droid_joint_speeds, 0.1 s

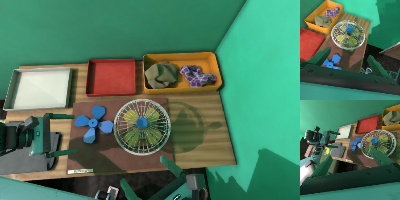R joints 109 41 -31 130 -79 85 54, 360 -90 1277, 33 74 -58, 70 -61 -37, 110. L joints 69 60 -12 141 -86 82 11, 384 196 1135, 43 -62 -66, -84 -55 -3, 110. Torso joints 436. Base. Camera 375 -83 1729, 35 10 -93, 34 -94 3

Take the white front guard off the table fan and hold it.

[-0.25, -0.01, -0.33, 0.17, -0.61, -0.09, -0.04, 0.10, 0.09, 0.10, -0.32, 0.04, -0.76, 0.18, 0.94, 0.31, 0.000, -0.001, 0.003, 0.00]
